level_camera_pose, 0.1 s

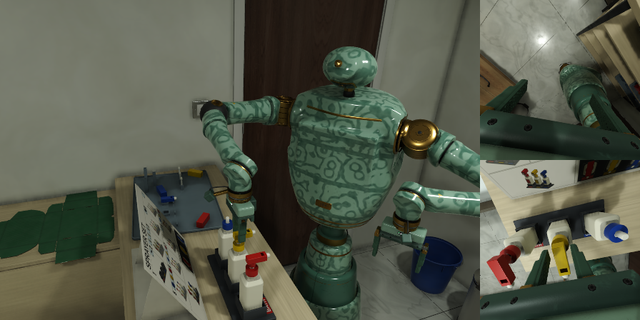R 7 639 858, 0 100 0, -33 0 94, 37. L 468 703 827, 0 100 0, -82 0 58, 110. Base. Camera 1694, 1 42 91, 100 -1 0
R502660464500600500467500594037 L617676457500600500418500558110 B500500500

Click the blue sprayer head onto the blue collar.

R502656465
